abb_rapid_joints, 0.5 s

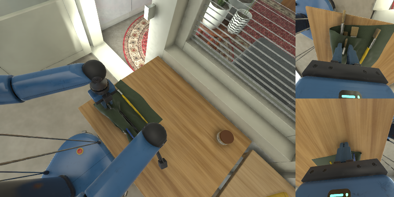R joints -8 -4 90 2 -85 -81, 400 -161 18, 0 3 -100, -100 0 0, 2. L joints -20 -6 95 4 -88 -70, 378 93 41, 0 -7 -100, 100 0 -1, 20. Torso joints 785. Base. Camera 293 -200 679, 35 27 -90, 76 -65 9
T_ROB_R: MoveAbsJ [-8.5,-4.5,89.7,1.9,-84.8,-81.4], vmax, fine, tool0;
T_ROB_R: g_MoveTo 1.8;
T_ROB_L: MoveAbsJ [-19.7,-5.8,95.2,3.8,-88.3,-70.3], vmax, fine, tool0;
T_ROB_L: g_MoveTo 19.9;
Set_torso [785.1];
Set_base [0.0,0.0,0.0];

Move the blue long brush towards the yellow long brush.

T_ROB_R: MoveAbsJ [-8.5,-4.4,89.6,1.9,-84.7,-81.4], vmax, fine, tool0;
T_ROB_R: g_MoveTo 0.2;
T_ROB_L: MoveAbsJ [-19.8,-5.8,94.0,3.8,-87.1,-70.3], vmax, fine, tool0;
